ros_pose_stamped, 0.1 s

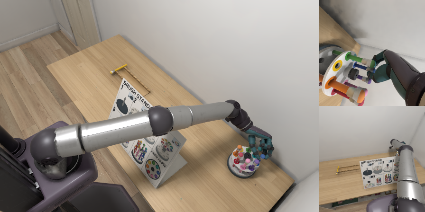R 703 -430 975, -45 -70 -55, 85 -53 -2, 11, tips 15 33 124, 24 59 125, 6 60 125, -10 43 56, -22 42 51. Base. Camera 114 -480 1836, 39 48 -79, 78 -63 0
pose: {position: {x: 0.7035, y: -0.4295, z: 0.9748}, orientation: {x: 0.766, y: 0.433, z: -0.420, w: 0.222}}
gripper: {position: 0.0115}
thumb: {thumb_x: 0.0150, thumb_y: 0.0333, thumb_z: 0.1237}
index: {index_x: 0.0238, index_y: 0.0591, index_z: 0.1254}
middle: {middle_x: 0.0058, middle_y: 0.0604, middle_z: 0.1245}
ring: {ring_x: -0.0098, ring_y: 0.0425, ring_z: 0.0558}
little: {little_x: -0.0217, little_y: 0.0419, little_z: 0.0511}
base: {forward: 0.0000, left: 0.0000, turn_left: 0.000}

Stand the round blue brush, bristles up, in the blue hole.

pose: {position: {x: 0.7039, y: -0.4291, z: 0.9697}, orientation: {x: 0.766, y: 0.434, z: -0.421, w: 0.222}}
gripper: {position: 0.0000}
thumb: {thumb_x: 0.0157, thumb_y: 0.0429, thumb_z: 0.1207}
index: {index_x: 0.0231, index_y: 0.0548, index_z: 0.1241}
middle: {middle_x: 0.0053, middle_y: 0.0549, middle_z: 0.1221}
ring: {ring_x: -0.0100, ring_y: 0.0425, ring_z: 0.0558}
little: {little_x: -0.0213, little_y: 0.0417, little_z: 0.0513}
base: {forward: 0.0000, left: 0.0001, turn_left: 0.000}
